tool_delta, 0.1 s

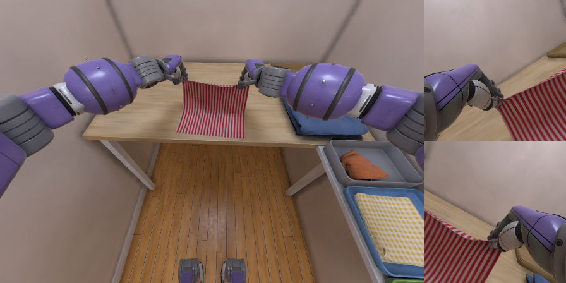R 126 349 546, -14 87 48, 2 -48 88, 0, tips 16 41 125, 25 51 126, 4 48 126, -10 43 56. L -119 350 574, 20 87 44, -16 47 -86, 0, tips 15 -41 125, 26 -50 126, 9 -52 127, -10 -43 55. Base. Head 0 54. Camera 1314, 0 81 58, 100 0 0

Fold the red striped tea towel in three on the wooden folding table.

R500500500t501520492i497489496m501490494r500499500 L500500500t501480492i496509496m497511494r500501500 B500500500 E500500
